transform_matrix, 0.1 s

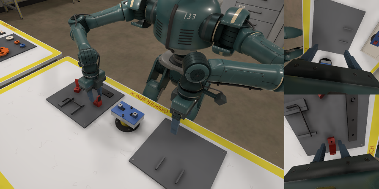R 438 -185 857, 0 0 -100, -100 -1 0, 40. L 429 225 982, 1 0 -100, 100 0 1, 85. Base. Camera 825 345 1459, -60 -42 -68, -59 80 3
right matrix: 0.012 -1.000 0.001 0.438 -1.000 -0.012 0.002 -0.185 -0.002 -0.001 -1.000 0.857; gripper: 0.040
left matrix: -0.003 1.000 0.007 0.429 1.000 0.003 0.001 0.225 0.001 0.007 -1.000 0.982; gripper: 0.085
base: 0.000 0.000 0.000

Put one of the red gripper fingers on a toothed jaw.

right matrix: 0.012 -1.000 0.001 0.438 -1.000 -0.012 0.003 -0.184 -0.003 -0.001 -1.000 0.854
left matrix: -0.003 1.000 0.006 0.429 1.000 0.003 0.001 0.225 0.001 0.006 -1.000 0.982
